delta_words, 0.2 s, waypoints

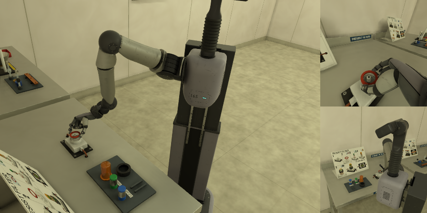R -327 707 891, -25 72 -65, -93 1 38, 26, tips 13 14 105, 13 68 105, 5 37 56, -8 35 50. Base. Camera 776, 4 52 85, 100 -7 0

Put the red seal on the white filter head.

R down 8 near 2 cw 1 close 14t500506500i500494500m500500500r500500500 B500499501
